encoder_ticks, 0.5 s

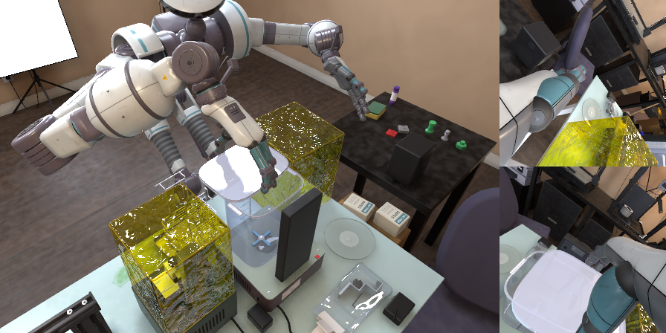R joints 126 57 -59 107 72 -93 42, 761 -287 375, 2 -1 -100, 100 4 2, 119, tips 21 -25 146, 30 138 149, 5 138 150. L joints 49 74 -1 138 71 -53 126, 630 221 288, 33 -91 -25, -77 -41 49, 35, tips 72 -128 91, 38 -177 120, 6 -189 125. Torso joints 287. Camera 1220 -683 934, -55 49 -68, 66 75 1
3484,2697,1372,3271,2862,992,2528,119,21,-25,146,30,138,149,5,138,150,2609,2886,2038,3623,2851,1446,3479,35,72,-128,91,38,-177,120,6,-189,125,287

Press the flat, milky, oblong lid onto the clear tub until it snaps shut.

3479,2697,1372,3266,2855,1002,2523,119,20,-23,147,30,136,150,6,137,150,2607,2885,2039,3622,2851,1447,3478,35,72,-128,91,38,-177,119,6,-189,125,288
